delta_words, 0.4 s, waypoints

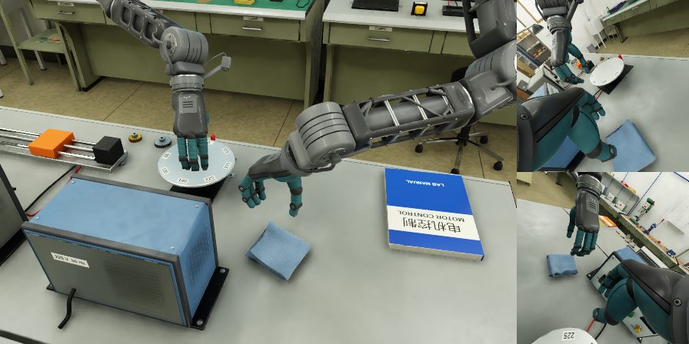R -128 512 696, 0 100 0, 9 0 -100, 29, tips 15 25 124, 21 69 125, 4 69 125, -12 69 121. L 24 539 585, 4 100 -2, 81 -4 -59, 60, tips 15 -9 124, 21 -84 125, 4 -84 125, -12 -85 121. Base. Camera 680, -1 62 78, 100 2 0

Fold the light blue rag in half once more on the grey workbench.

R right 0 tipaway 0 open 1t500500500i500500500m500500500r500500500 L right 4 up 7 near 3 tipaway 2 tipleft 2 close 1t500500500i500500501m501499500r500501500 B500500500
